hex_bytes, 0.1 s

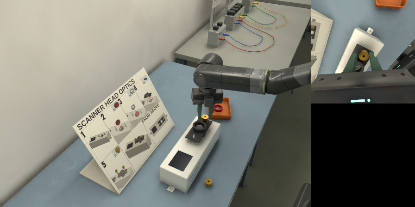R 175 723 842, 0 100 0, 100 0 4, 32. Base. Camera 1666, -2 62 79, 100 3 0

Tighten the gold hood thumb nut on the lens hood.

8008008008018006A7FF2800800800
